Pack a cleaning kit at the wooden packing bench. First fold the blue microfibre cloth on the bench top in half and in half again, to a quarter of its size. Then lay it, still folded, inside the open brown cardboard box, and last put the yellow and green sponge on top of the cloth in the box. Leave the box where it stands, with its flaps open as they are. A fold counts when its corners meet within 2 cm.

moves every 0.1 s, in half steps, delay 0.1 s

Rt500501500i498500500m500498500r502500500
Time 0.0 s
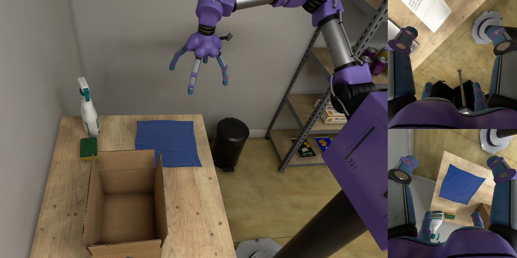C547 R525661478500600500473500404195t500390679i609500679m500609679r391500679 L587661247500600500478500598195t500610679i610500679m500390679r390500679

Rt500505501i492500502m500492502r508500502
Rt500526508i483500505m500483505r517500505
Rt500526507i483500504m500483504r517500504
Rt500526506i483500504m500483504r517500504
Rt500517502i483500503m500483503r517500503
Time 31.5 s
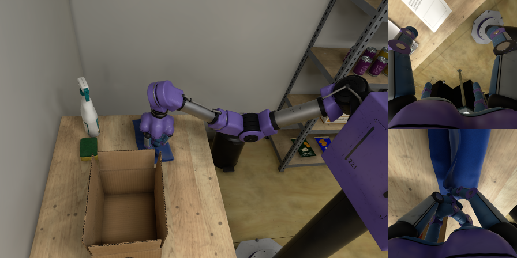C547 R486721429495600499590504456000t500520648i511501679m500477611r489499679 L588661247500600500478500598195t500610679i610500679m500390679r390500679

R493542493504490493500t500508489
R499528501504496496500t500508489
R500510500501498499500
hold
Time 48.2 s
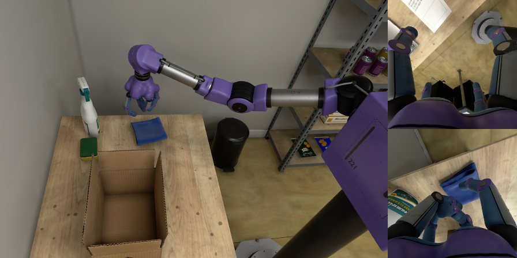C547 R470710470498600500553501415000t500520649i535500679m500477609r465500679 L587661247500600500478500598195t500610679i610500679m500390679r390500679

R500494492501536499500
R500496492500538500500t500508490
R500498492499538499500
R500498492499536499500t500508491
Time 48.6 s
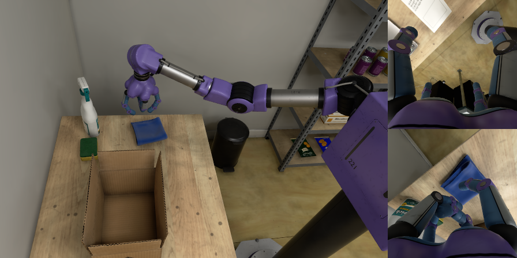C547 R470709469499600500528501404000t500520648i535500679m500476609r465500679 L588661247500600500478500598195t500610679i610500679m500390679r390500679

R499498493500536500500t500508491
R499500493500536500500
R500502492500536500500
R500504492499536499500t500508489
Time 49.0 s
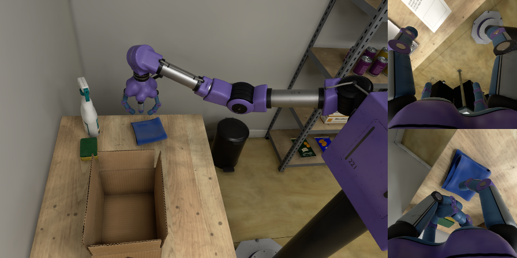C547 R470709467499600500501500400000t500520649i535500679m500477609r465500679 L587661247500600500478500598195t500610679i610500679m500390679r390500679

R500510494499536499500t500508488
R500516494500538500500t500508489
R500532494500538500500
R499550493500536500500
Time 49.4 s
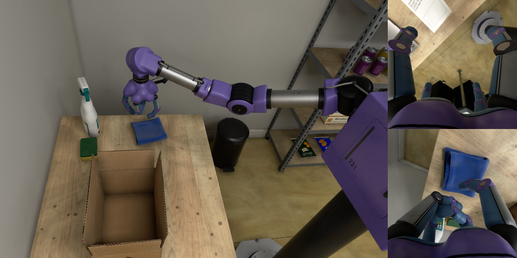C547 R470712465500600500473500404000t500520648i535500679m500476609r465500679 L587661247500600500478500598195t500610679i610500679m500390679r390500679

R499546496500526500500t500508491
R500524497t500508491
R500504500500502500500
hold
